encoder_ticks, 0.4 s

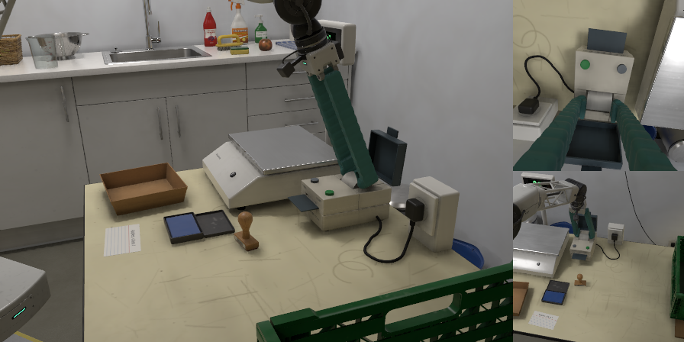R joints -31 27 89 8 43 -18, 886 549 112, 26 27 -93, -71 71 0, 55. Torso joints 180. Camera 1142 -459 521, -42 83 -37, 89 45 -3
1690,2351,3062,2135,2538,1840,55,180

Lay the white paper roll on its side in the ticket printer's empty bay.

1690,2351,3061,2134,2539,1841,70,180
